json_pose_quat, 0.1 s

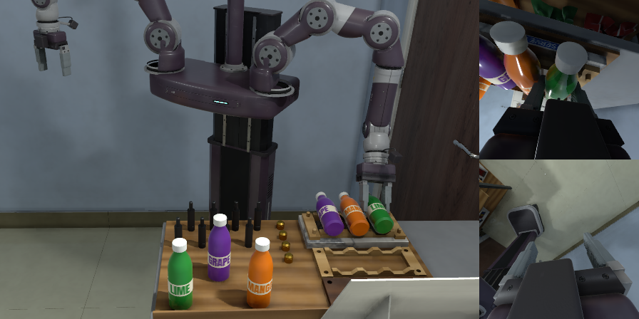R 213 -511 317, 0 0 -100, 0 -100 0, 94. L 122 544 76, 53 23 -81, -52 85 -9, 51. Base. Camera 1273 692 752, -80 -40 -44, -46 89 4
{"right": {"position": [0.213, -0.511, 0.317], "rotation": [0.000, -1.000, 0.000, 0.000], "gripper": 0.094}, "left": {"position": [0.122, 0.544, 0.076], "rotation": [0.302, -0.270, 0.913, 0.039], "gripper": 0.051}, "base": [0.000, 0.000, 0.000]}

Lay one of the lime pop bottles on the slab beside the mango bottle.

{"right": {"position": [0.212, -0.512, 0.317]}, "left": {"position": [0.122, 0.544, 0.071], "rotation": [0.300, -0.267, 0.915, 0.042], "gripper": 0.065}}
